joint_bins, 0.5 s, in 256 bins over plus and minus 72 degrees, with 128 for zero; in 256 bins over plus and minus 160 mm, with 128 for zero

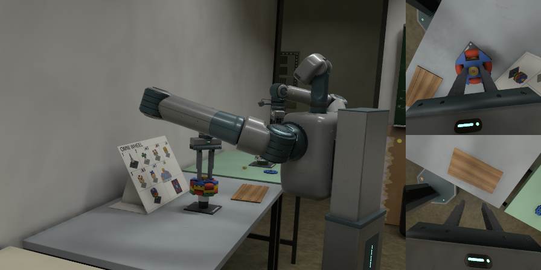R joints 118 64 -93 130 -66 99 -153, 421 -314 255, 0 0 -100, 66 -75 0, 52. L joints 109 33 -104 122 -79 79 63, 490 118 143, 0 0 -100, 38 92 0, 38. Torso joints 655. Base. Camera -627 1360 540, 67 -73 -13, -73 -68 4

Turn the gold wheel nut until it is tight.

128 128 128 128 128 128 128 104 131 127 124 128 129 125 182 76 128 128 128 128
